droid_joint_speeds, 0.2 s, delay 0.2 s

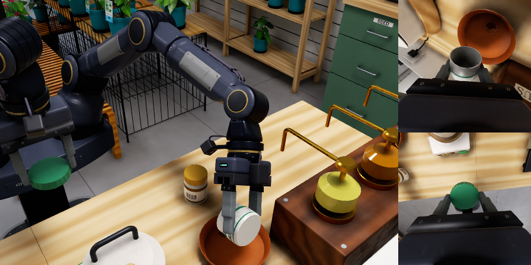R joints -13 41 33 57 -36 99 -138, 519 -42 190, 0 0 -100, -5 -100 0, 68. L joints 4 52 -3 46 19 53 -12, 752 206 85, 52 -45 -73, 3 86 -51, 60. Torso joints 438. Camera 1063 -119 624, -65 48 -59, 59 80 0

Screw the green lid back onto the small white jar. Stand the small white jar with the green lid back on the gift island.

[0.00, 0.00, 0.00, 0.00, 0.00, 0.00, 0.00, 0.47, -0.02, -0.37, -0.04, 0.69, 0.46, -0.53, 1.06, 0.55, 0.000]
